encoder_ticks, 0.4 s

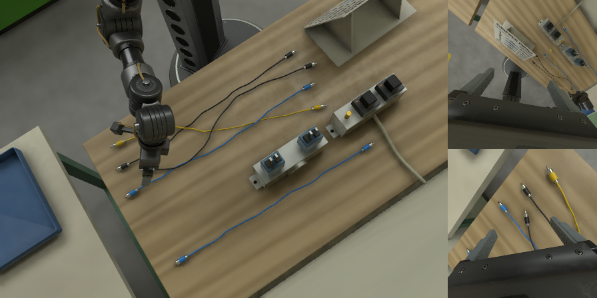R joints -20 11 46 112 0 -100 109, 163 -620 82, -19 -34 -92, -52 83 -20, 110. L joints 147 -3 -122 93 -49 55 -169, 457 1 571, 0 0 -100, 0 -100 0, 110. Torso joints 941. Base. Camera 535 -691 1111, -19 18 -96, 87 48 -8
1815,2177,2570,3327,2046,908,3287,110,3726,2008,659,3106,1490,2679,121,110,941,0,0,2048

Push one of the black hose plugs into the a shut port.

1858,2166,2609,3275,2048,899,3225,50,3726,2008,659,3106,1490,2679,121,110,941,0,0,2048
